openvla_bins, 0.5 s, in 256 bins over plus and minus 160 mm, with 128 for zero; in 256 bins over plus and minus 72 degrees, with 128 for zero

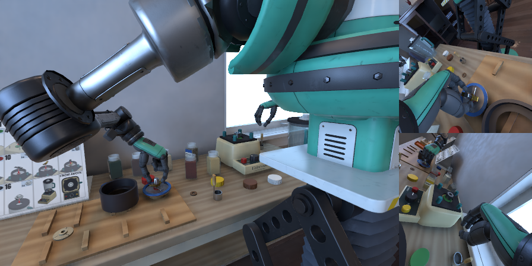R 311 -46 958, -23 94 25, -97 -24 0, 10, tips 15 35 124, 21 59 125, 4 60 125, -12 60 122, -27 62 109. L -139 147 625, 3 97 23, -100 2 3, 15, tips 15 -25 124, 16 -68 125, 6 -42 72, -10 -41 63, -21 -39 58. Base. Camera 343, -3 -97 -24

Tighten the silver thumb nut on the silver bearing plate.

128 128 128 128 128 128 26 128 128 128 128 128 128 128 128 128 128 128 128 128 128 128 128 124 127 127 96 120 40 128 128 128 128 128 128 128 127 130 128 128 130 128 128 128 128 128 128
